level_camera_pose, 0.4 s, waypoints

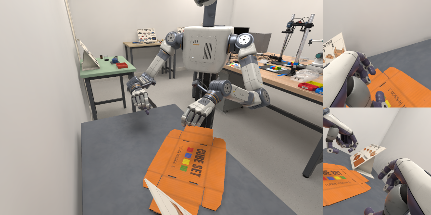R -70 397 712, 30 71 -64, 11 -69 -71, 43, tips 15 7 118, 15 86 119, 6 44 74, -10 40 66, -22 39 60. L 91 390 564, -43 87 -24, 54 46 71, 22, tips 16 -21 107, 17 -72 108, 6 -44 75, -10 -40 66, -22 -39 60. Camera 1367, -1 47 88, 100 1 0
R482599428530571436511431429043t500500500i500500500m500500500r500500500l500500500 L523597391457587476554546571022t500500500i500500500m500500500r500500500l500500500

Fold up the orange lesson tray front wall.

R489610406529574439529433432043t499500500r500499500l501500500 L524613387465586463556551565022r500500499
